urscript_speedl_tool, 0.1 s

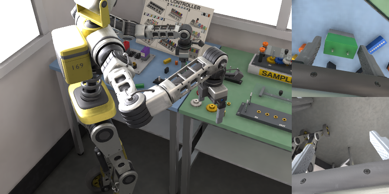R 184 880 918, 0 100 0, 38 0 -92, 110. L 152 1180 1558, 0 100 0, -14 0 -99, 73. Base. Camera 1232, -3 67 75, 100 4 0

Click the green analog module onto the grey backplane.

speedl(in_tool([0.000, 0.000, 0.000, 0.00, 0.00, 0.00]), a=5) # right
rq_move(0) # right
speedl(in_tool([0.000, 0.000, 0.000, 0.00, 0.00, 0.00]), a=5) # left
rq_move(86) # left
set_base([0.000, 0.000, 0.00])
